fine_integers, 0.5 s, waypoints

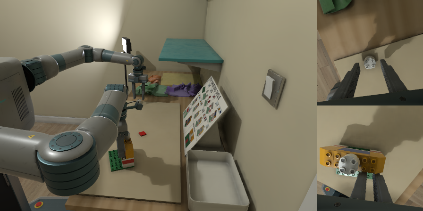R 514 -5 859, 0 0 -100, 32 -95 0, 14. L 530 620 832, 0 0 -100, 97 -25 0, 52. Base. Camera 658 -642 1384, 1 90 -44, 100 0 2
51371,-517,85872,30972,5022,-6,1429,53003,61968,83168,24788,19253,57,5231,0,0,0

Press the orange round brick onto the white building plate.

51407,-544,85879,30972,5022,-43,2829,53035,62058,80784,24705,19362,34,5231,3,1,5
